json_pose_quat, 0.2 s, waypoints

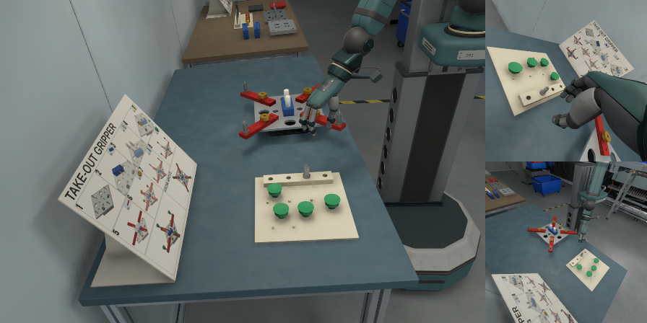R 366 -465 133, 3 -4 -100, 52 -85 5, 40, tips 15 20 125, 24 74 126, 7 74 125. Base. Camera 1185 -547 642, -79 -14 -59, -9 99 -11
{"arm": {"position": [0.366, -0.465, 0.133], "rotation": [0.021, 0.963, 0.270, 0.009], "gripper": 0.040, "thumb": [0.015, 0.020, 0.125], "index": [0.024, 0.074, 0.126], "middle": [0.007, 0.074, 0.125]}, "base": [0.000, 0.000, 0.000]}

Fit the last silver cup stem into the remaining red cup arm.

{"arm": {"position": [0.409, -0.488, 0.122], "rotation": [0.030, 0.955, 0.293, 0.011], "gripper": 0.039, "middle": [0.007, 0.075, 0.125]}}
